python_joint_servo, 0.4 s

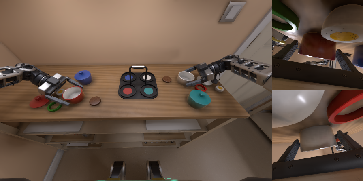R joints 75 49 -91 44 -32 79 -101, 550 -308 908, 10 81 -57, -99 13 0, 106. L joints 83 67 -106 72 -30 83 -112, 418 321 910, -16 -80 -57, 98 -19 0, 107. Torso joints 404. Base. Head 0 48. Camera 119 0 1275, 67 0 -74, 0 -100 0
right.servo_j([1.314, 0.853, -1.587, 0.770, -0.555, 1.387, -1.769])
right.gripper.move(0.106)
left.servo_j([1.451, 1.172, -1.847, 1.257, -0.531, 1.442, -1.951])
left.gripper.move(0.107)
torso.move(0.404)
base.move(0.000, 0.000, 0.000)
head.move(-0.002, 0.840)

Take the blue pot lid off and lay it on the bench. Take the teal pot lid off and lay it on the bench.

right.servo_j([1.486, 0.966, -1.623, 0.983, -0.612, 1.382, -1.598])
left.servo_j([1.599, 1.210, -1.792, 1.333, -0.606, 1.507, -1.751])
torso.move(0.406)
head.move(-0.003, 0.839)
